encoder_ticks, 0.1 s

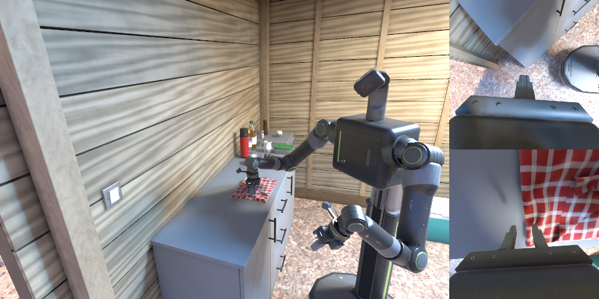R joints 10 40 100 40 -109 54, 437 -432 55, -2 -3 -100, -70 -71 3, 33. L joints 20 18 116 50 -108 -66, 497 175 160, 25 -49 -83, -96 1 -29, 0. Torso joints 802. Camera 1047 769 830, -33 -88 -34, -93 37 -6
2163,2504,3186,2508,812,2657,33,2279,2249,3366,2613,824,1303,0,802

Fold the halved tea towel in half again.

2119,2539,3226,2562,843,2689,33,2280,2248,3364,2612,825,1302,0,802
